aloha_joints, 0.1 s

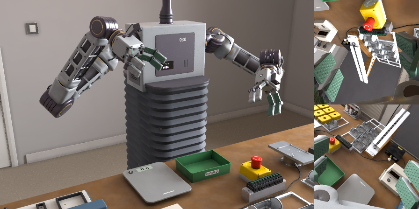R joints 10 55 27 136 -102 81 6, 498 -319 405, 76 41 -50, 48 -87 2, 112. L joints 39 48 -35 122 62 -65 54, 586 101 230, 52 -56 -64, 16 80 -58, 96. Torso joints 305. Camera 1443 -804 640, -84 44 -32, 47 88 -1
[0.674, 0.837, -0.614, 2.129, 1.087, -1.137, 0.947, 0.86, 0.174, 0.959, 0.469, 2.379, -1.776, 1.413, 0.106, 1.00, 0.305]

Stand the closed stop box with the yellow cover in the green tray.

[0.784, 0.806, -0.751, 2.110, 0.967, -1.169, 0.647, 0.86, 0.174, 0.958, 0.470, 2.379, -1.775, 1.413, 0.105, 1.00, 0.305]
